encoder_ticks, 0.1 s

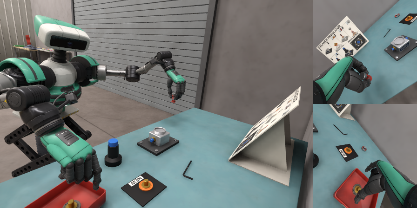R joints 79 78 -51 90 79 -68 9, 585 -466 78, 0 0 -100, 100 0 0, 57, tips 14 -5 125, 15 91 126, 6 43 75, -10 40 66, -22 39 60. L joints 99 32 -57 75 70 -81 9, 675 132 153, 0 0 -100, -88 47 0, 15, tips 15 -30 124, 21 -60 126, 4 -60 126, -12 -53 122, -28 -55 109. Torso joints 155. Camera 849 -761 399, -27 91 -31, 95 31 7
2946,2938,1468,3070,2945,1277,2154,57,14,-5,125,15,91,126,6,43,75,-10,40,66,-22,39,60,3172,2412,1394,2901,2848,1130,2156,15,15,-30,124,21,-60,126,4,-60,126,-12,-53,122,-28,-55,109,155

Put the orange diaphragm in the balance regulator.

2953,2911,1469,3052,2935,1269,2144,45,15,3,125,15,80,126,6,43,75,-10,40,66,-21,39,60,3172,2412,1394,2900,2848,1130,2156,0,15,-39,122,21,-55,124,5,-55,124,-12,-53,122,-28,-55,109,155
